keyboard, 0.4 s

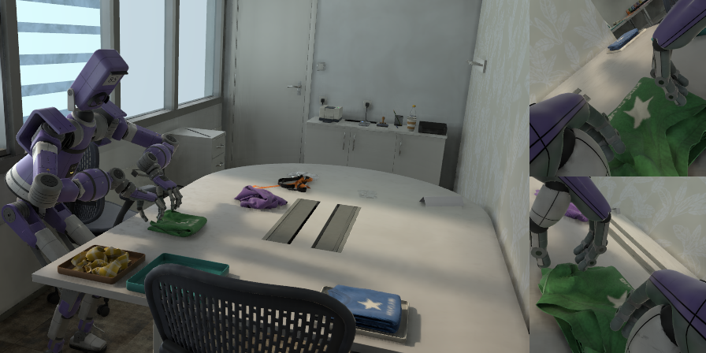R -409 730 2022, 23 97 5, 95 -23 22, 36, tips 15 21 124, 21 72 126, 4 73 125, -13 73 122. L -364 723 2142, 20 97 -14, -79 24 56, 36, tips 15 -21 124, 21 -73 125, 4 -73 125, -13 -73 122. Base. Camera 782, 1 26 97, 100 -6 0

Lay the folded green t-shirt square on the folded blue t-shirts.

R> a1 f4 x1 L> a1 f6
